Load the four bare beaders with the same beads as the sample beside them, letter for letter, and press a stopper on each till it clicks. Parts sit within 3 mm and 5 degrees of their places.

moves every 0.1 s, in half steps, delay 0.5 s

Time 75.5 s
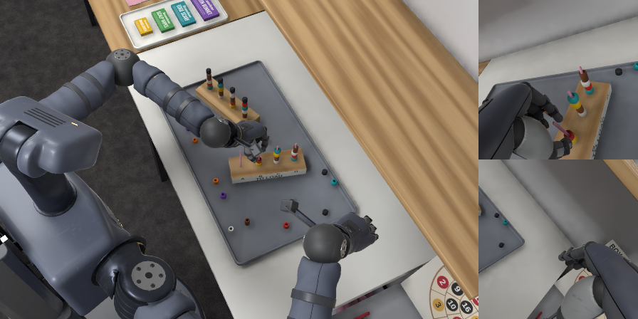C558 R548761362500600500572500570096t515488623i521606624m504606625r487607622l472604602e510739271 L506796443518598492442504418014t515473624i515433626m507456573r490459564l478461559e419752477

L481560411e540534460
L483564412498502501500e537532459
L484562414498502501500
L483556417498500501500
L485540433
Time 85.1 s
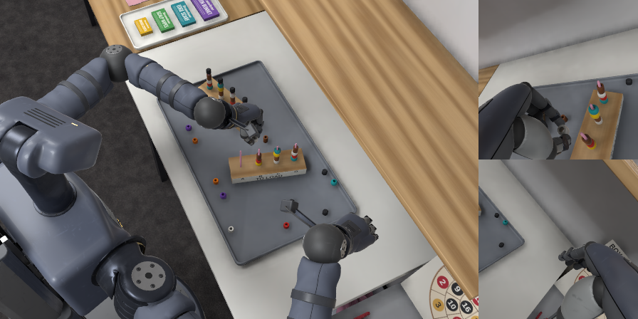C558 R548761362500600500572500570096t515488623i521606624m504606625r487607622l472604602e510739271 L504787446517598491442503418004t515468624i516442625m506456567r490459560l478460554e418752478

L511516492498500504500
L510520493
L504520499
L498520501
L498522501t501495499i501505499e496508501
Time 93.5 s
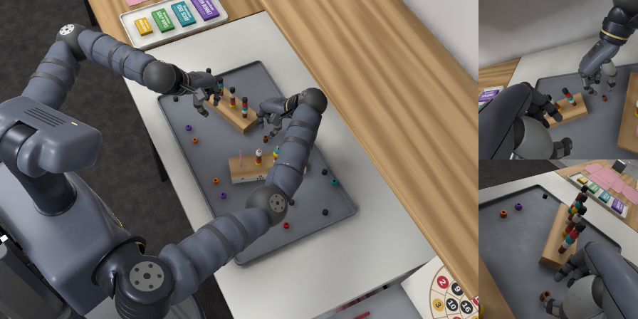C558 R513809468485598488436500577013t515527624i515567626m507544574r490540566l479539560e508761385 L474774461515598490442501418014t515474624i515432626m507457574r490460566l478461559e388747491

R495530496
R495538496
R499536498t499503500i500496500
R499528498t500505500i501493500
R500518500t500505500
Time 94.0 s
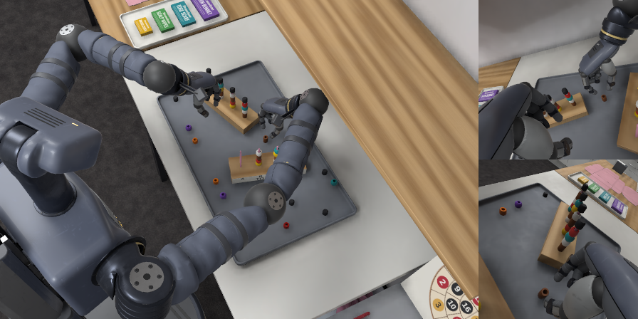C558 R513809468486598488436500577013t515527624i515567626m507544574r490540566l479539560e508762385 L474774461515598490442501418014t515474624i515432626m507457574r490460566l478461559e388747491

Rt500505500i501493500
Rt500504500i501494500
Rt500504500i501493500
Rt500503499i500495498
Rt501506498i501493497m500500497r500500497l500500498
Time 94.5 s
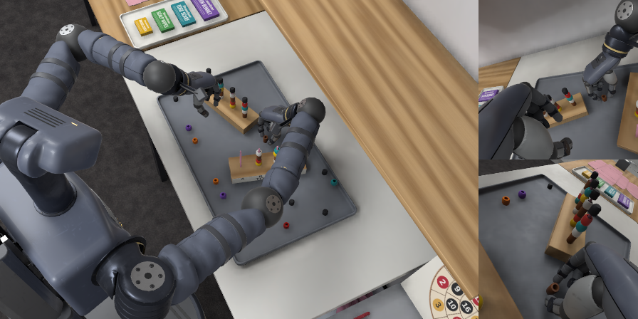C558 R512818467485598488436500577006t515531624i516561626m507544574r490540566l479539560e507766385 L474774461515598490442501418014t515474624i515432626m507457574r490460566l478461559e388747491

R500490500i501495497l501500497
R499478498t501510498i501492498m500500497r500500497
R493458490500498500500m500500497r500500497l501501497e524490478
R486444476500496500500t500508498m500500497r500500497
R476432463501492502500
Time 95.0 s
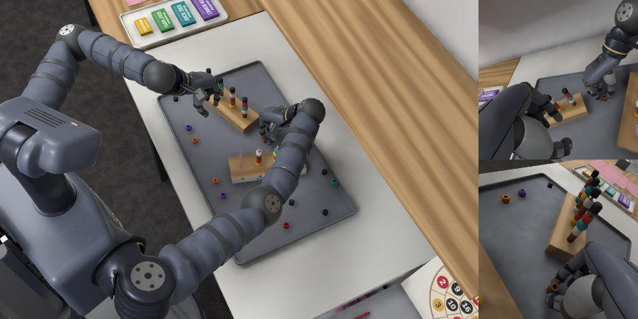C558 R512818467486598488436500577003t515532625i516557626m507544574r490540566l479539559e507766385 L474774461515598490442501418014t515474624i515432626m507457574r490460566l478461559e388747491

R470428453501488504500m500500497r500501498l500501498
R465426446501486504500
R463430443502486503500
R462438441501488502500t501508498r500501499
R462444441500488503500
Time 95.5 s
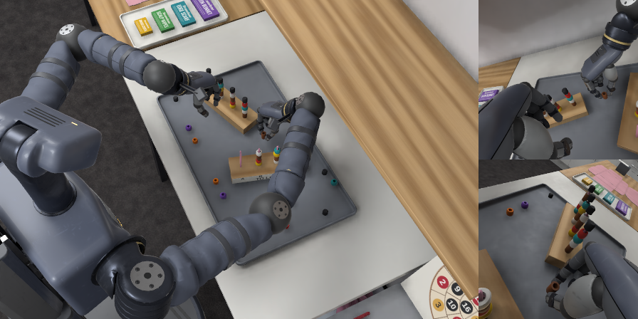C558 R509806463486598488434500575002t515534625i516558626m507544569r490540561l479540555e514765378 L474774461515598490442501418014t515474624i515432626m507457574r490460566l478461559e388747491

R467460450500492503500e519496465
R475478461500494503500e515498470
R484490477
hold
hold
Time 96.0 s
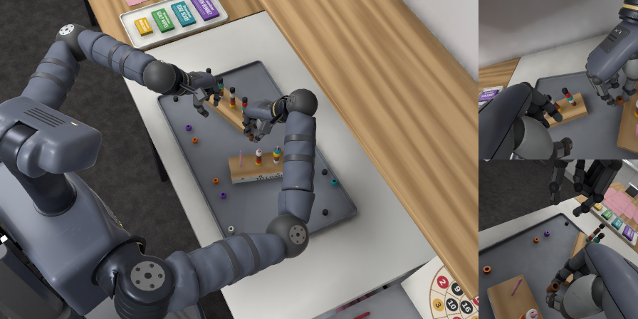C558 R499789448486598488426497567002t515533625i516557626m507544567r490541559l479541553e521765365 L474774461515598490442501418014t515474624i515432626m507457574r490460566l478461559e388747491

hold
R494508495
R490516490
R494520492
R498518497
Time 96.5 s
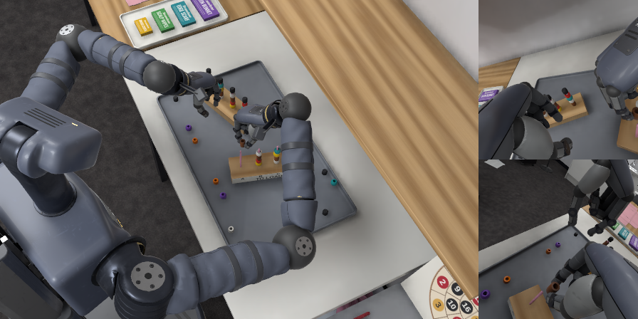C558 R496786443485598488424497565002t515533625i516557626m507544567r490541559l479541553e524764361 L474774461515598490442501418014t515474624i515432626m507457574r490460566l478461559e388747491

R498520501
R498524501
R500534500
R502546499
R502558499
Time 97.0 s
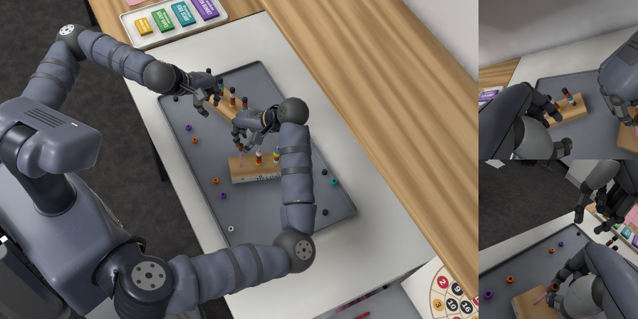C558 R495789441485598487424497565002t515533625i516557626m507544567r490541559l479541553e524766359 L474774461515598490442501418014t515474624i515432626m507457574r490460566l478461559e388747491

R500564500t501506498i501494498
R498558501t500502500i500498500
R498544501t500499500i500501500
R500528500t500498500i500502500
R500514500t500497500i500503500
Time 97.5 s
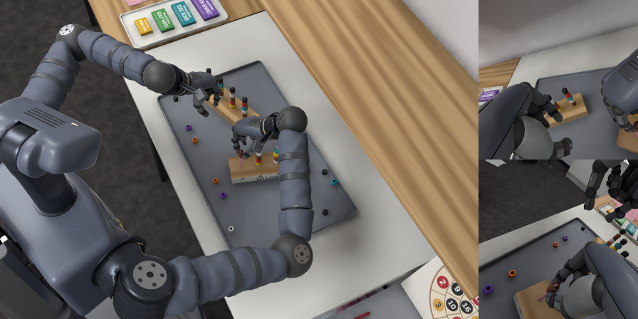C558 R494798441485598487424497565002t515533625i516557626m507544567r490541559l479541553e523770358 L474774461515598490442501418014t515474624i515432626m507457574r490460566l478461559e388747491

Rt500496500i499504500
Rt500492500i499510499m500500502r500500502l500499502
Rt500495500i499508499m500501504r500499505l500499504
Ri500505499l500499504
Rm499501503r500499504l500499504
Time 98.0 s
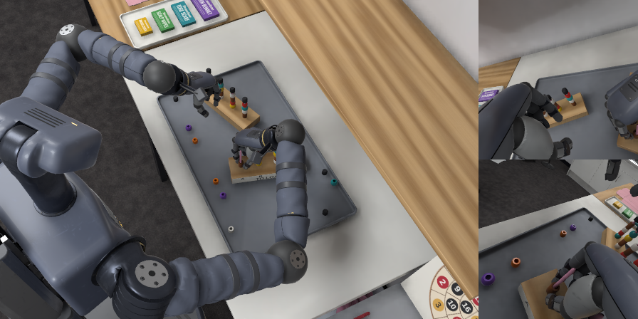C558 R494810441485598487424497565005t515531625i516559626m507544567r490541559l479541553e520777357 L474774461515598490442501418014t515474624i515432626m507457574r490460566l478461559e388747491

R502496499t500501500m499500502l500500502
R502474499m500500502r500500502
R499448498m500500502l500500501
R499422498e515462507
R498412494m500500501e517456503
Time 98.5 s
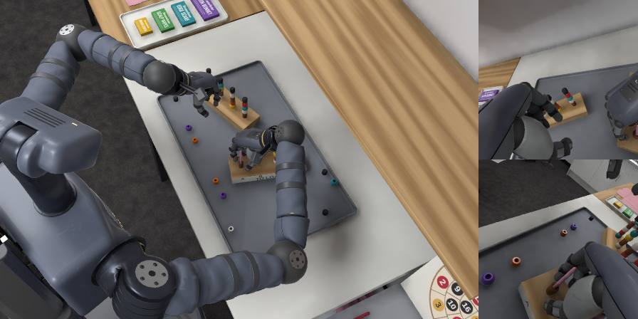C558 R494810442485598487424497565017t514525625i515568625m507545570r491540564l478539558e520777357 L474774461515598490442501418014t515474624i515432626m507457574r490460566l478461559e388747491

R495448465500504500500m500499501
R492496432500508500500
R493528410497510500500m500499501
R493536403497512500500
R490540402497512500500
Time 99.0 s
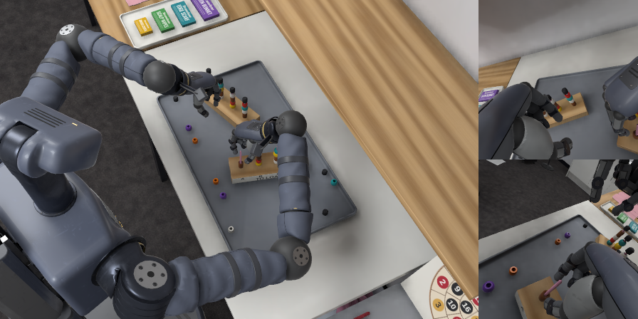C558 R494796441485598488424497565015t514526625i515568625m506544573r491540566l478539560e523770358 L474774461515598490442501418014t515474624i515432626m507457574r490460566l478461559e388747491

R488542403497512500500
R488540406497512500500
R490536409499510498500
R493526427499508498500
R494518450
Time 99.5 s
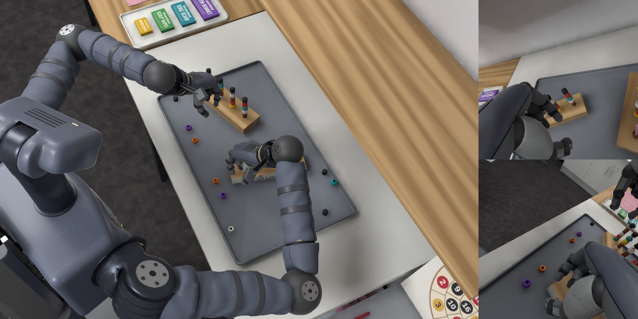C558 R492801418485598488430498572015t514526625i515568625m506543574r491540566l478539560e527775333 L474774461515598490442501418014t515474624i515432626m507457574r490460566l478461559e388747491

R496508476498502501500
hold
R500500500
hold
R500502500
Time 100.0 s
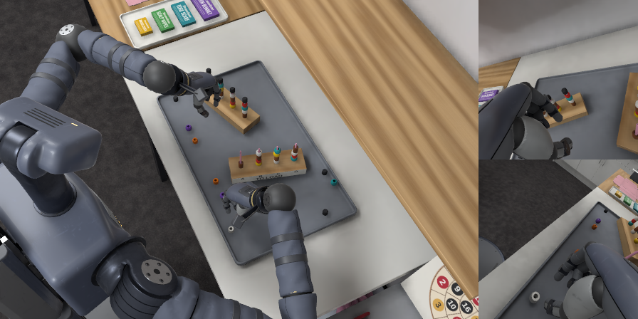C558 R490809398486598489437500577015t514526625i515568625m506543574r491540566l478539560e524774309 L474774461515598490442501418014t515474624i515432626m507457574r490460566l478461559e388747491

R496516498
R495532496
R495538496
R499536498t501506500i500496500
R500526500t501507500i500495500
R500516500i500495500
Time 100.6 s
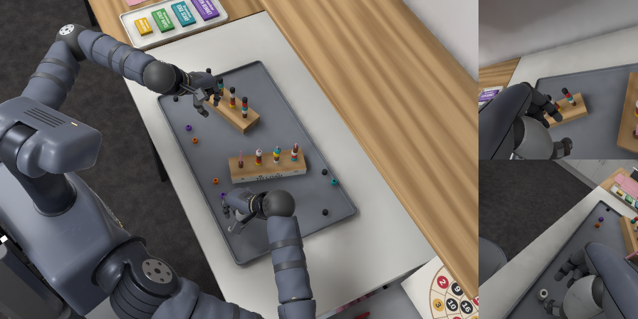C558 R489810397485598488437500578015t514526625i515568625m506543574r491540566l478539560e524774308 L474774461515598490442501418014t515474624i515432626m507457574r490460566l478461559e388747491

Rt500506500i500495500
Rt499506500i500495500
Rt500506499i501495500
R500502500t500504499i500499500
R500500500t500507497i501494498m500500499r499500499l501500499
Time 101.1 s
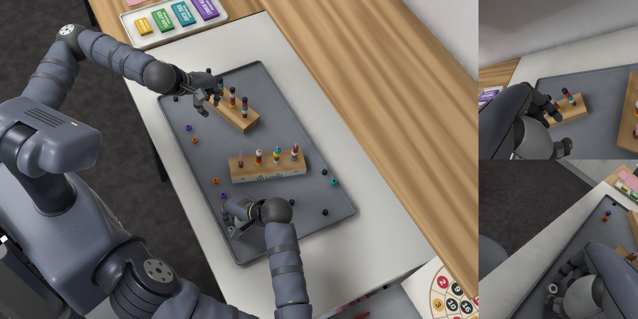C558 R489818396485598488437500578008t515531625i515565625m506543574r491540566l478539560e522777307 L474774461515598490442501418014t515474624i515432626m507457574r490460566l478461559e388747491

R500488500t500508497i501493497m500500497r500500497l501500497
R500474503t500508498i501492498
R502456520t501506499i501495499m500500497r500500497e513486525
R505444543m500500497r500500497l500501498
R510438564r500501498
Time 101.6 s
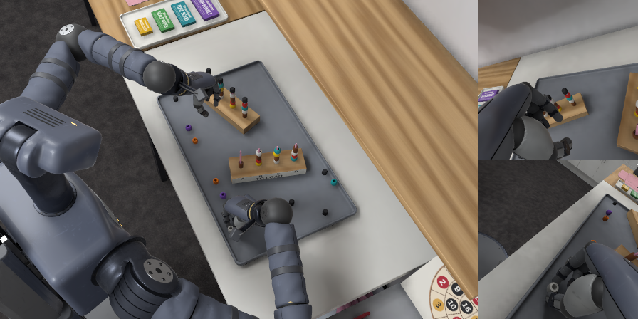C558 R489818396485598488437500578003t515534625i515561626m506543574r490540566l478539559e522777307 L474774461515598490442501418014t515474624i515432626m507457574r490460566l478461559e388747491

R511438575501500502500i501494498m500500498
R513438581
R513442581503500500500
R512446584503500500500
R512448587
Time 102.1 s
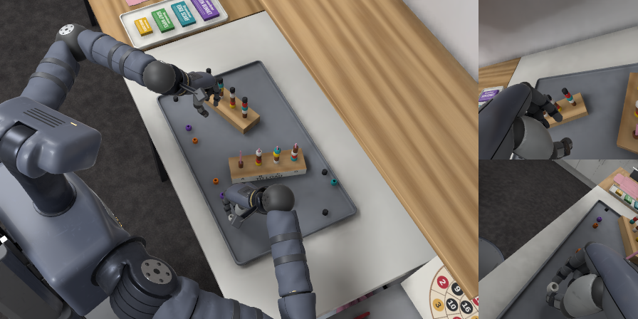C558 R490807404485598488437500578003t515535625i516561626m507543569r490540561l479540556e526775316 L474774461515598490442501418014t515474624i515432626m507457574r490460566l478461559e388747491

R513454588501500502500
R512464584
R510478566
R508488546
R504496524t501507498m500500499r499501499l500500499
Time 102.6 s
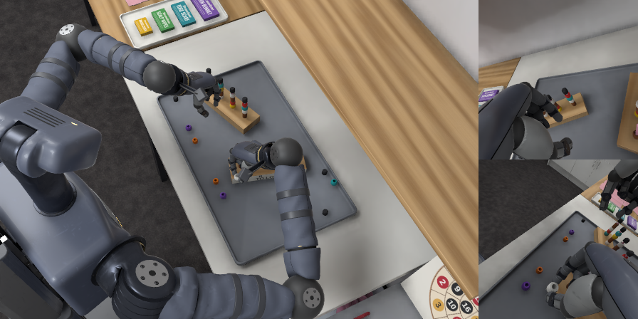C558 R494791427484598489437498577003t515535625i516561626m507544568r491541561l479540555e527771341 L474774461515598490442501418014t515474624i515432626m507457574r490460566l478461559e388747491

Rt501506498
R500500500503500500500
hold
Ri500495499
R499502498
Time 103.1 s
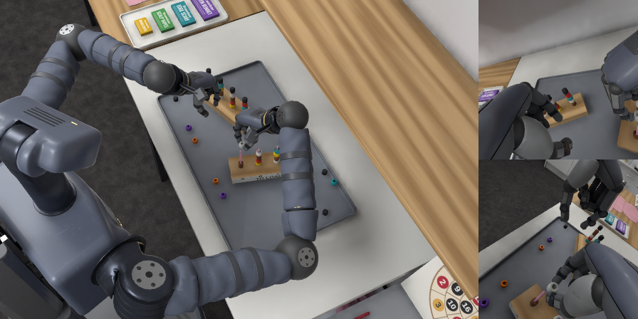C558 R496786442483598490437497577003t515535625i516561626m507544568r491541561l479540555e525767356 L474774461515598490442501418014t515474624i515432626m507457574r490460566l478461559e388747491

R495508493
R494514487
R495518489
R498520497i501493498
R500522500
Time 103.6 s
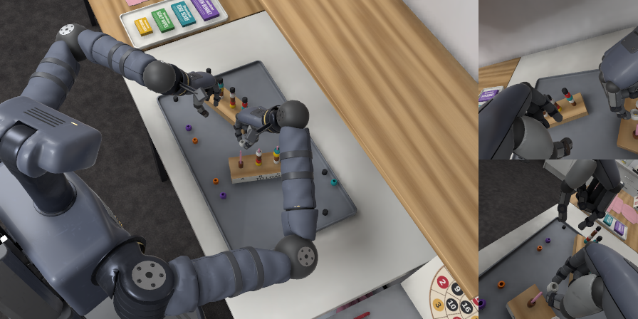C558 R496786442483598491437496577003t516535625i516561626m507544568r490542560l478540554e525767356 L474774461515598490442501418014t515474624i515432626m507457574r490460566l478461559e388747491

R500524500
R500536500e499512491
R500552500t501504499i501496499e498516490
R500556500t500501500i500499500
R500550500t500499500i500501500
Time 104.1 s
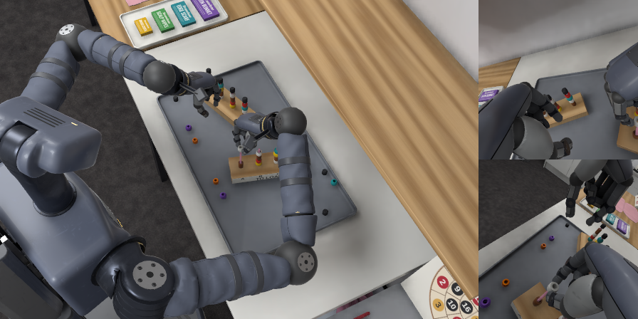C558 R495791441483598491437496577002t516535625i515561626m507543568r490542560l478540554e524770354 L474774461515598490442501418014t515474624i515432626m507457574r490460566l478461559e388747491

R499532498t500498500i500502500
R499516498t500497500i500503500
Rt500496500i499504500
Rt500493500i499506500m500500502r500500502l500500502
Rm500500505
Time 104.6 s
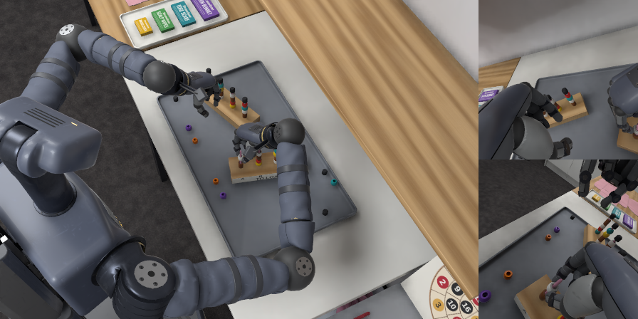C558 R495802441483598491437496577004t516534625i516562626m507543568r490542560l478540554e524773352 L474774461515598490442501418014t515474624i515432626m507457574r490460566l478461559e388747491

Rr500500503
Ri500500499m500499503l500500502
R500494500m500500502r500500502
R500472500r500500502
R500444500m499501502l501500501
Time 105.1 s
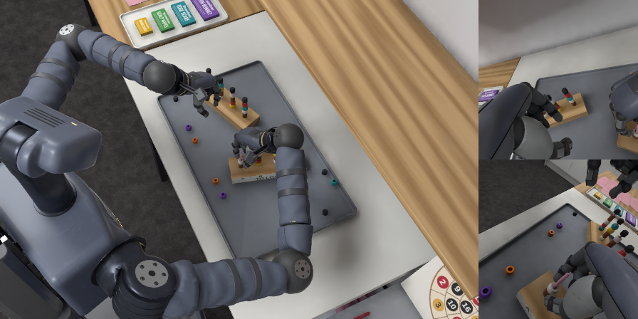C558 R495805441483598491437496577014t515527625i515568626m507543570r490541562l478540556e523775351 L474774461515598490442501418014t515474624i515432626m507457574r490460566l478461559e388747491

R504416499499504498500r500499501
R513402494499508498500r500499501
R535420483499510498500l500499501
R559452473497512500500
R584492466497516500500
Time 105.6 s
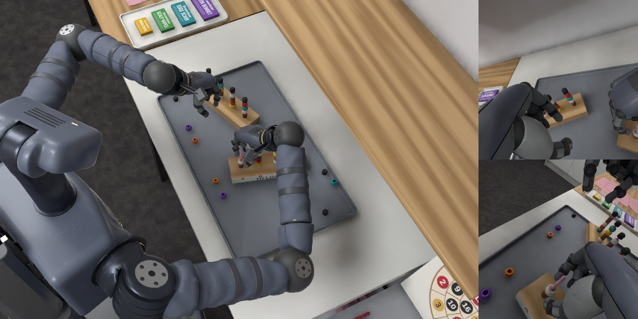C558 R495801441483598491437496577015t515526625i515568625m507543573r490541565l478540558e523774352 L474774461515598490442501418014t515474624i515432626m507457574r490460566l478461559e388747491

R594524464498516501500
R596546467497514500500
R595552472499514498500e505504462
R594556478499512498500
R595558482499510498500
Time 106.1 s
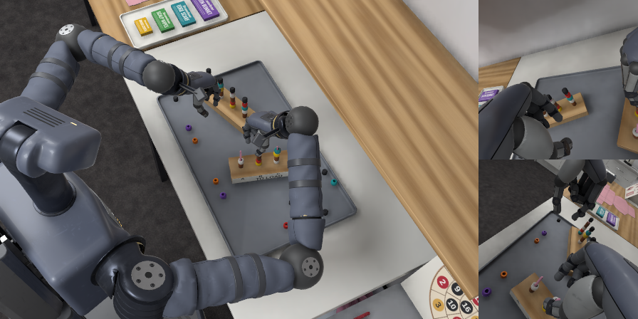C558 R507783436483598491445498584015t515526625i515568625m506544574r490540566l478539559e528765348 L474774461516598490442501418014t515474624i515432626m507457574r490460566l478461559e388747491

R595558490499508498500
R595554497499506498500
R591546507499504498500
R585536516
R572524523
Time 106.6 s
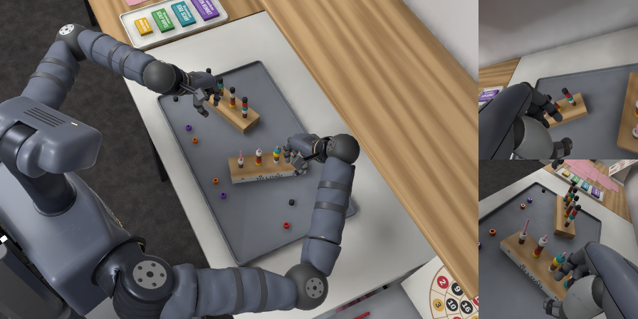C558 R533797428482598492456499590015t515526625i515568625m506544574r490540566l478539559e529767340 L474774461516598490442501418014t515474624i515432626m507457574r490460566l478461559e388747491

R556512524500500497500
R530504518
R511500509
hold
hold
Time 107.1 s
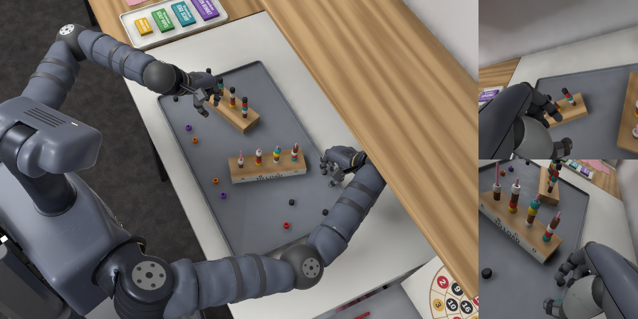C558 R556808430482598492459500591015t515526625i515568625m506544574r490540566l478539559e526763355 L474774461515598490442501418014t515474624i515432626m507457574r490460566l478461559e388747491

R497514500
R493528497
R494532499
R497530500
R498524501
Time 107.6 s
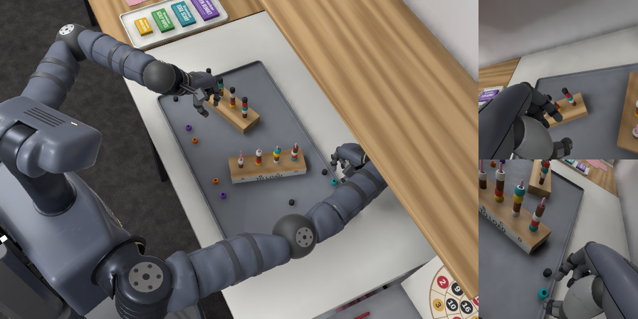C558 R560809433483598492459500591015t515526625i515568625m506544574r490540566l478539559e524758364 L474774461515598490442501418014t515474624i515432626m507457574r490460566l478461559e388747491

R500520500t500506499i500497500
R500512500i500496500
R500506500
R500502500t499503500i500496500
Rt499502500i500496500
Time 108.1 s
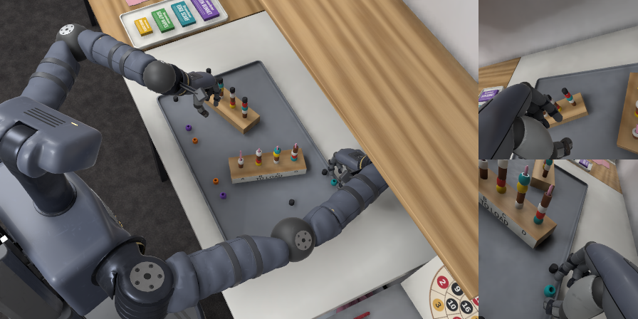C558 R560816432483598492459500591015t515526625i515568625m506544574r490540566l478539559e523761364 L474774461515598490442501418014t515474624i515432626m507457574r490460566l478461559e388747491

Rt499502500i500496500
Rt500504500i499500500
R500498500t500503499i500497499m500500499
R499486498t500503499i500496499m500500497r500500498l501500498
R493472500t500503499i501494499r500500497
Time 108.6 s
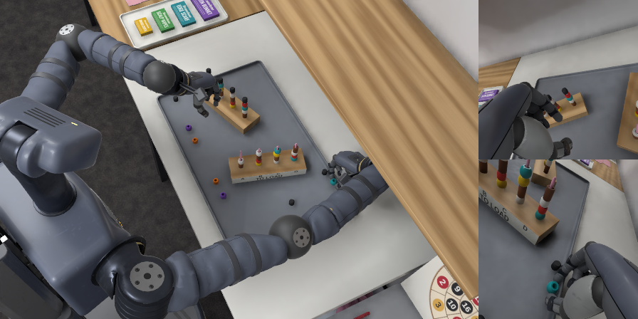C558 R560818433483598492459500591007t515532624i515563625m506544574r490540566l478539559e522762366 L474774461515598490442501418014t515474624i515432626m507457574r490460566l478461559e388747491

R474466501t500504499m500500497l501500497
R451466503500498500500m500500497r500500497e520522437
R428460499500496500500i500496499m500500497r500501498l500501498
R412450496501494502500
R404444492501492502500
R401444491501490502500
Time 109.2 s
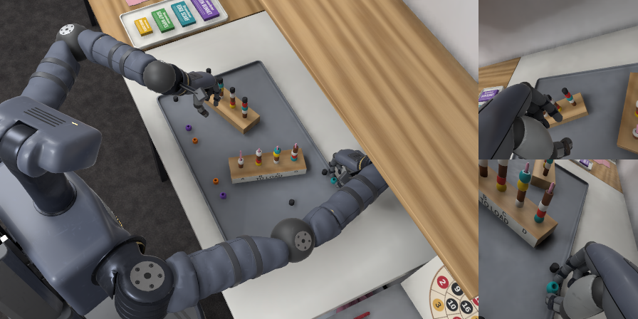C558 R558815433483598492459500591006t515532624i515562625m506544572r490540564l479539557e524764360 L474774461515598490442501418014t515474624i515432626m507457574r490460566l478461559e388747491

R402446493500490503500
R403446497500492503500t501506499m500500499r500500499
R401450505498492501500i501495498l500500499
R400454514500492500500m500500498r500501498e500490514
R403460529501492502500t500506498e497488531
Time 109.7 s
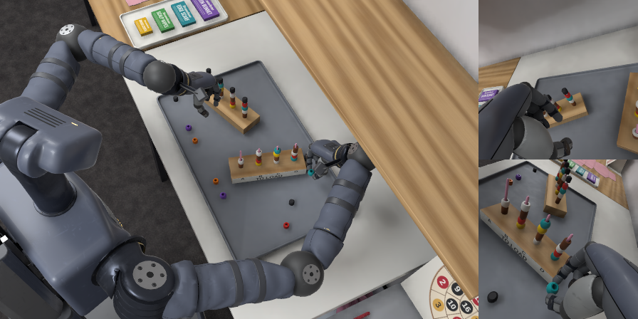C558 R537802432484598491454500589006t515532624i515562626m506544569r490541561l479540555e528768344 L474774461515598490442501418014t515474624i515432626m507457574r490460566l478461559e388747491

R408468542501492502500t499505499i500496500
R424482545498494501500
R448492541498496501500t500504499i501495499m500500501r500500501
R474498526
Ri501495498
